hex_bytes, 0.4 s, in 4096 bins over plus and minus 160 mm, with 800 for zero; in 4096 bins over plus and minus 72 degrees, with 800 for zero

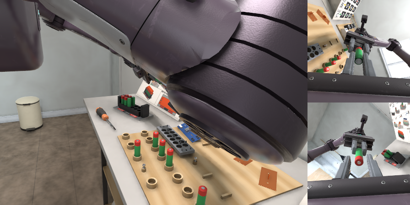R 47 163 626, -50 -17 85, 55 70 46, 36. L 24 152 674, 50 18 -85, -35 -85 -38, 17. Base. Camera 389, 2 34 94, 100 -5 0

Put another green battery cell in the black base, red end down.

7E380B6787C87DC801AC97E27D16458357E5808FFF800800800
